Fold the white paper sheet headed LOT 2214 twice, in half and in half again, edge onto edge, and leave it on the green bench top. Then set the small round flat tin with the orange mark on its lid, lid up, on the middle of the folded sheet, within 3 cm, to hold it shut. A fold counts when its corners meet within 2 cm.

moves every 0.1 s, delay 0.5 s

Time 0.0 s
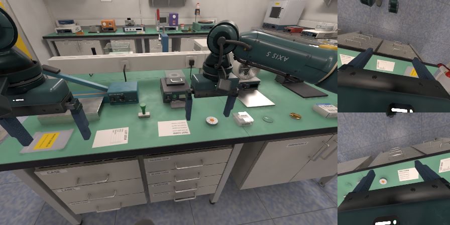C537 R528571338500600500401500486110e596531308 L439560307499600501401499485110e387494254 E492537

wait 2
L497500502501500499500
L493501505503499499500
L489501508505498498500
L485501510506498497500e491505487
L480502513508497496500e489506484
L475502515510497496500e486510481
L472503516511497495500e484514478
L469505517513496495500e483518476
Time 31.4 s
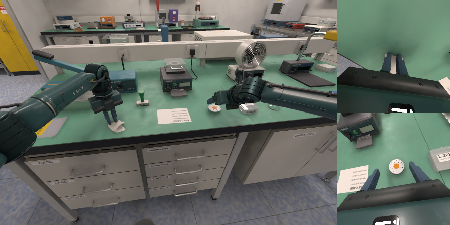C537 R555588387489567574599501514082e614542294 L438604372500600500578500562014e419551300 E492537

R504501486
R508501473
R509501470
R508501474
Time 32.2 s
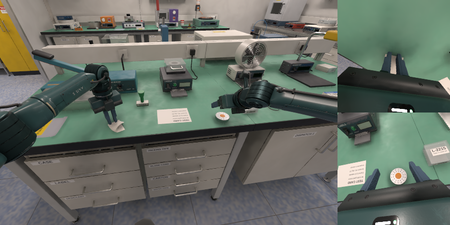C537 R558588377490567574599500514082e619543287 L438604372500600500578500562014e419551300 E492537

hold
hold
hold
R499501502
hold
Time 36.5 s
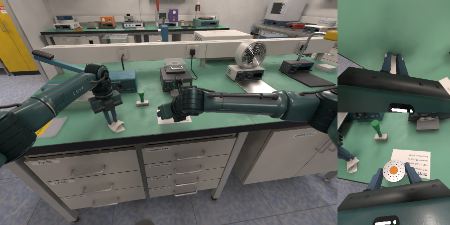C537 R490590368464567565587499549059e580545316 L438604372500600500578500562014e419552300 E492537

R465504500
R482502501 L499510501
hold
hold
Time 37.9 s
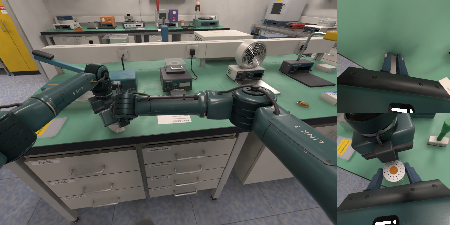C537 R447592363454566559579500561059e546547320 L438604372500600500578500562014e419551300 E492537

R499513505
R498515504
R498516503
R499514502
R499513501
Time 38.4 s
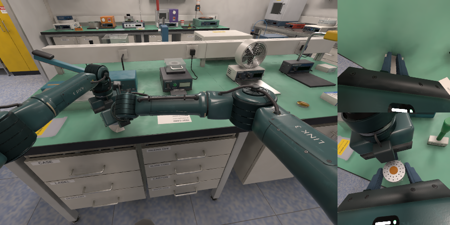C537 R447593363454567559579500561059e546548320 L438604372500600500578500562014e419551300 E492537

R499512501
R499511501
R499509501
R499505501
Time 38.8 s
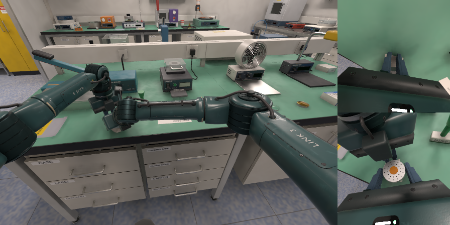C537 R446599365454566559579500561059e545552319 L438604372500600500578500562014e419551300 E492537

hold
hold
R500500501
R501496499
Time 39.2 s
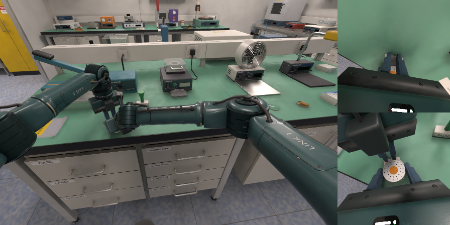C537 R446603365454566559579500561059e544554319 L438604372500600500578500562014e419552300 E492537

R504493495499500500500
R508494491
R510499489
R509503489
R507507491
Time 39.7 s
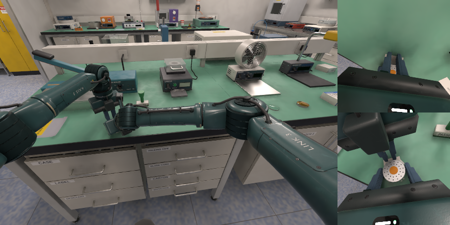C537 R446603364454566559579500561059e545553319 L438604372500600500578500562014e419551300 E492537

R505508495
R502508498
R500508500 L499509501
L499503501
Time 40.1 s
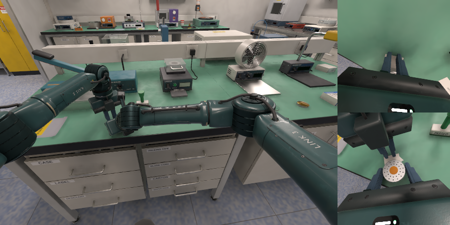C537 R450601360454567559579500561059e550553319 L438604372500600500578500562014e419551300 E492537

L499497501
R500505501499500499500 L502490503
L507485506
L516487512502501501500
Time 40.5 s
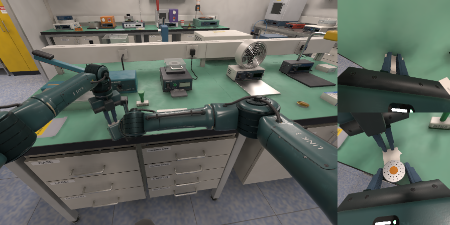C537 R452603358454566559579500561059e551554319 L438604372500600500578500562014e419552300 E492537

L522491516503501502500
L522497515503500503500
L518501512504500503500
L510502507
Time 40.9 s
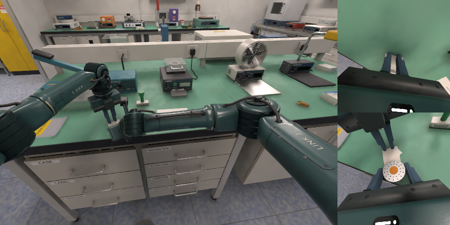C537 R452603357454566559579500562059e551554319 L439601373500600500578500562014e421549301 E492537

hold
hold
hold
hold
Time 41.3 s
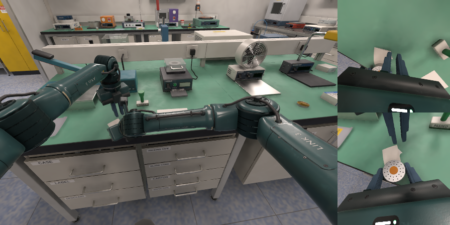C537 R451603357454566559579500562059e551554319 L447598379497600504579500562014e433546303 E492537

L500501501
L501502499499500499500
L502504495498500499500
L503507491497500498500
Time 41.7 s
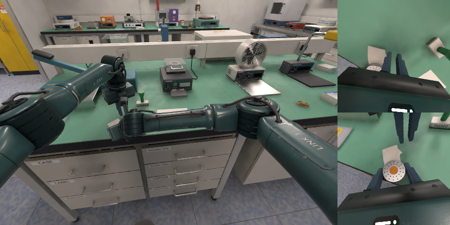C537 R452603357454566559579500562059e551554319 L449598380496600506579500561014e434546304 E492537

L504510488496500497500
L504511489496500497500
L502510494
L501509498
L500510500
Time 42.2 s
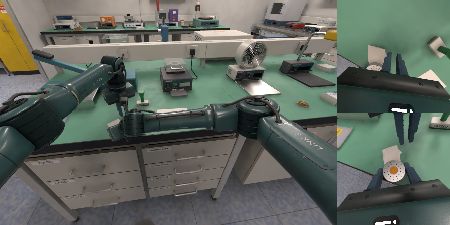C537 R451603357454566559579500562059e551554319 L450599378497600504579500561014e433547303 E492537

L499508501
L499508501500500500500
L498508503
L496508504501500500500
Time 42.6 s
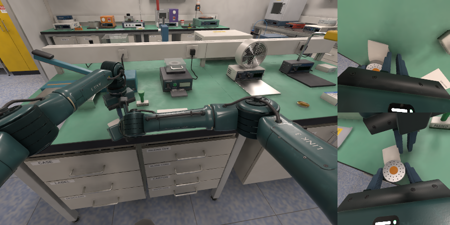C537 R452603357454566559579500562059e551554319 L451603375500600500579500561014e430550303 E492537

L495508505
L495508506501499501500
L495508506
L496508505
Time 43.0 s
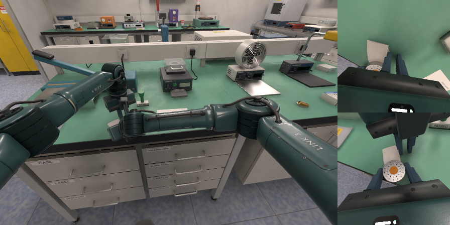C537 R451603358454566559579500561059e551554319 L451604375500600500579500561014e431550303 E492537

L496508504
hold
L499508502501501500500
hold
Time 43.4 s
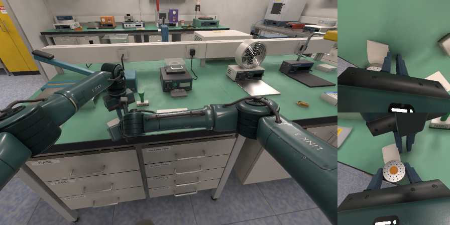C537 R451603358454566559579500561059e551554319 L450604377499600501578500562014e432549303 E492537

hold
hold
R500502501
R499499503
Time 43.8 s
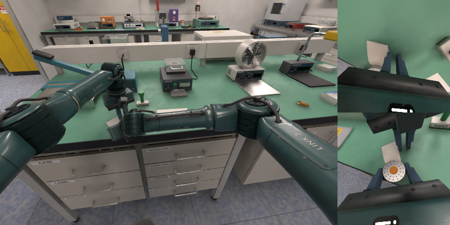C537 R451603358454566559579500561059e551554319 L449604378498600502579500562014e433549304 E492537

R496497507
R492497510
R491497511
R492496510
R495493507
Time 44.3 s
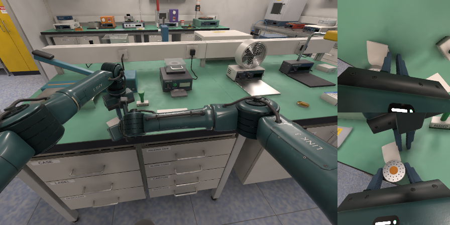C537 R452603358454567559579500561059e551554319 L449604378498600502579500562014e433549303 E492537

R497489504
R499486502
R500486501
R500488501
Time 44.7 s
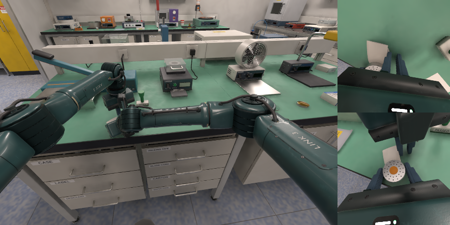C537 R449601362455567559579500561059e547553319 L449604378498600502579500562014e433549303 E492537

R499490501
R499495501
hold
R500501501
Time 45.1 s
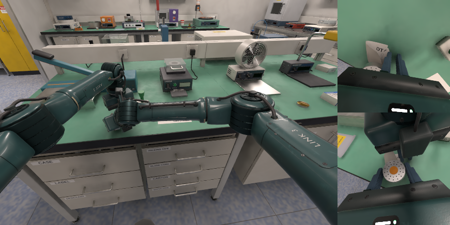C537 R448595363455567559579500561059e547549319 L449604378498600502579500562014e433549303 E492537

hold
R501501501
R507500500
R515499500
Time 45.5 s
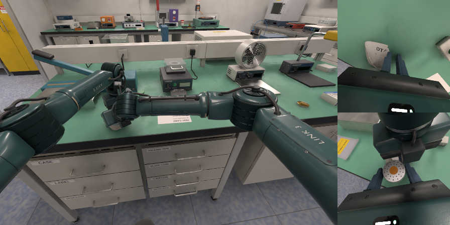C537 R448592363454567559579500561059e547548320 L449604378498600502579500562014e433549303 E492537

R523499501500501500500 L499508501
R528500502500503500500
R530502504500506500500
R530503505499508500500 L499508500
R530504506499509500500 L500508498
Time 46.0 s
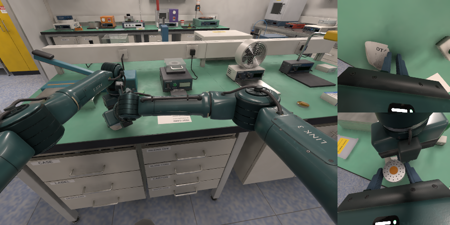C537 R451592363454567559579500561059e550548320 L449604378498600502579500562014e433549303 E492537

R528506508500508500500 L501507494
R522512513500506500500 L502507490499500499500
R515517516 L503507487
R509517515500501499500 L504507485499500499500
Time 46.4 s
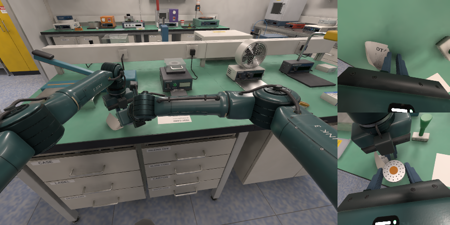C537 R464592364459567562584500555059e561548320 L449604378498600502579500562014e433549303 E492537

R504513511 L504507485498500499500
R501511505 L504507485
R500510501 L504506486
R500508501 L503506488499500499500
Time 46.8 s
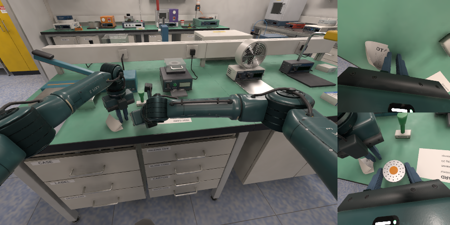C537 R474597369465567565588500547059e567550319 L450604374499600502579500561014e426551302 E492537

R500506501 L502506491
L502506494
hold
hold
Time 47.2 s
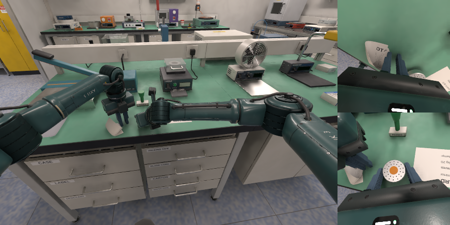C537 R475602371465567566588500547059e567552319 L452604368499600501579500561014e420553300 E492537

hold
hold
hold
R499501499
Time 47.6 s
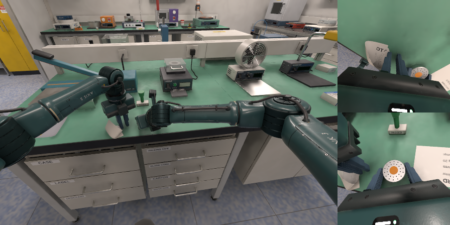C537 R475603371465567566588500547059e566553319 L452604366500600501579500561014e418554299 E492537

hold
hold
hold
R500501500500500500511
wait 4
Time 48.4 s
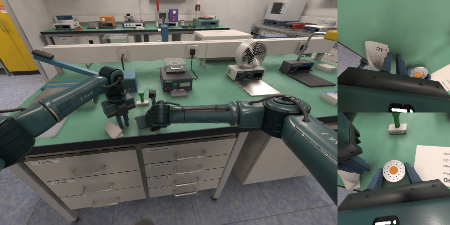C537 R475603371465567566588500547059e566553319 L452604366500600501579500561014e418554299 E492537

hold
R501497499
R502489496
R501481490501500503500e508490500 L499506500
R500479481504499507500 L498506503
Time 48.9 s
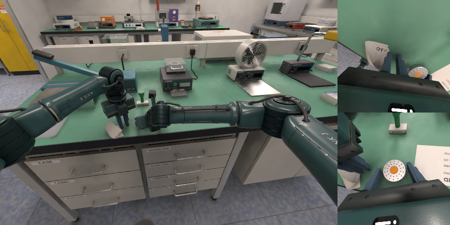C537 R475603371465567566588500547070e567553319 L452604366500600501579500561014e418554299 E492537

R497483474507499511500 L497507506
R492490470510498516500 L496507509
R489493468512498519500 L495507509
R488494466512498520500 L496507508
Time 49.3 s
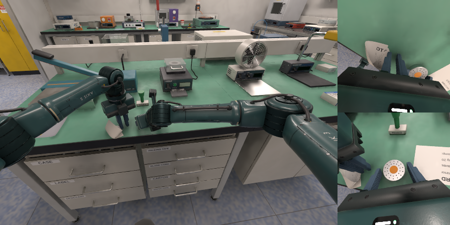C537 R476600369465567566588500547070e569551319 L452604366500600501579500561014e418554299 E492537

R490495469511498518500 L496505506
R493496478508498513500 L497501504
R495498487505499508500 L498498502
L499495502
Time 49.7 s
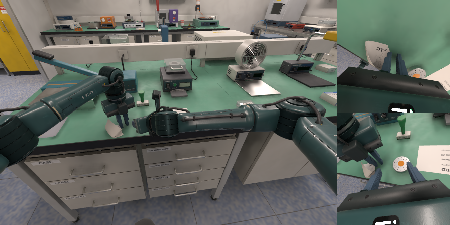C537 R473593355450546573585514550070e575559316 L451604369500600500579500561014e421553300 E492537

L498492504
L496491507
L491490508
R500500500 L486489508
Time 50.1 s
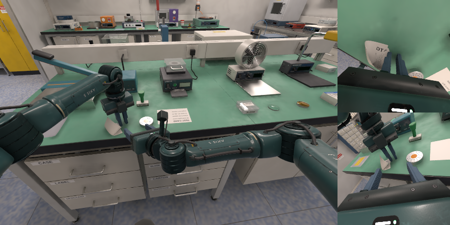C537 R470591345441526576580525554070e577570311 L450604370500600500579500561014e422552300 E492537

L488492505
hold
L499499501
hold
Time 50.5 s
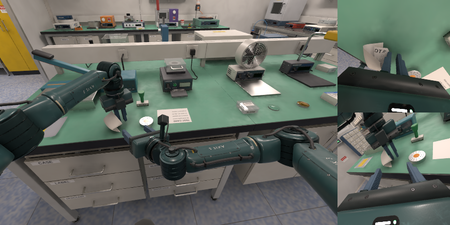C537 R469591345440524576580525554070e577571311 L449601372500600500579500561014e424549301 E492537

hold
hold
hold
hold
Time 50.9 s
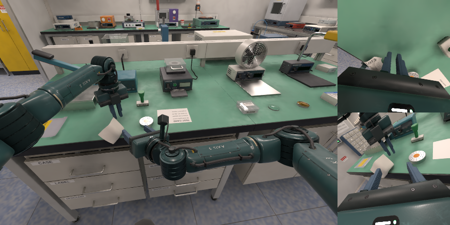C537 R469591345440524576580525554070e577571311 L445598374500600500579500561014e424547302 E492537

hold
hold
hold
hold
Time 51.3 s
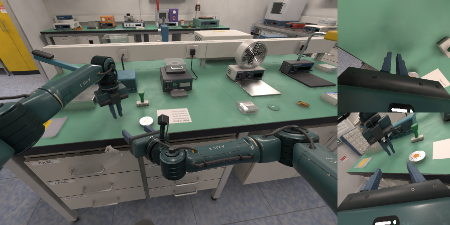C537 R469591345440524576580525554070e577571311 L445598374500600500579500561014e424547302 E492537

hold
hold
hold
hold
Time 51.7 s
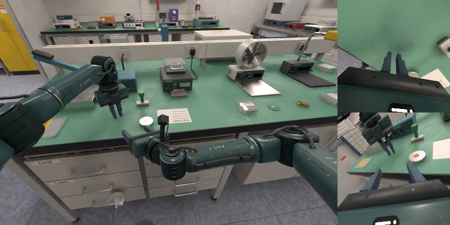C537 R470591345440524576580525554070e577571311 L445598374500600500579500561014e424547302 E492537

hold
hold
hold
hold
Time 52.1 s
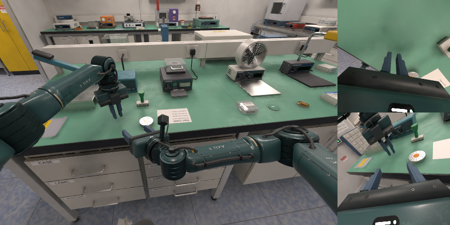C537 R470591345440524576580525554070e577571311 L445598374500600500579500561014e424547302 E492537

hold
hold
E509508
E533531
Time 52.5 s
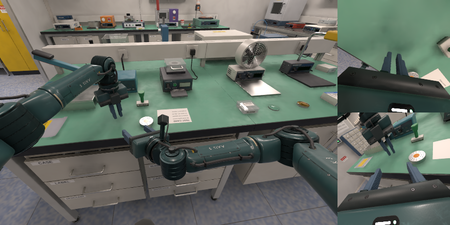C537 R469591345440524576580525554070e577571311 L445598374500600500579500561014e424547302 E492537

E564562
E589587
E598595
E585582
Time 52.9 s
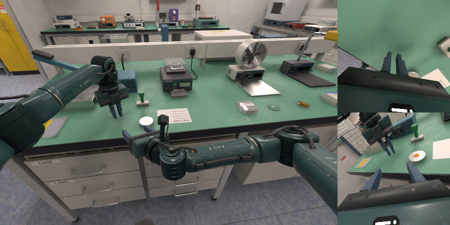C537 R470591345440524576580525554070e577571311 L445598374500600500579500561014e424547302 E492537

E555552
hold
hold
hold
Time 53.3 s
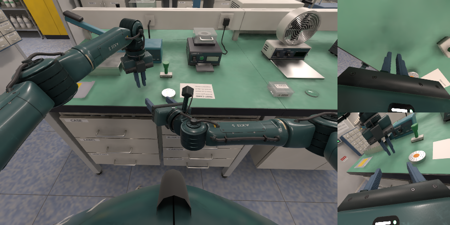C552 R503585352464524590592525530070e597566290 L487592387500600500593500537014e447542323 E508552

hold
hold
hold
L494490497
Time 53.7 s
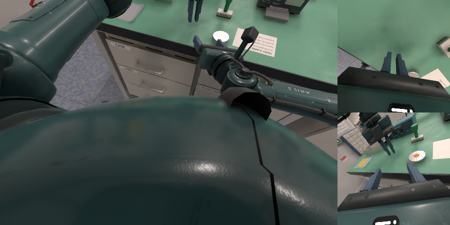C566 R531582351487524596597525507070e608562268 L525589389500600500599500514014e471539337 E522566

L487479494
L478470491500501500500
L471467486501503500500
L464473480503506499500
L460482475505509499500
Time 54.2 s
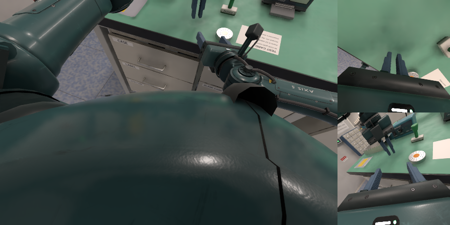C566 R532582351487524596597525507070e608562268 L523586388500600500599500513014e469538337 E522566

L458489473505511500500
L458490471505512500500e443498491
L458492471505513500500e445494487
L458492471506513500500e448497483
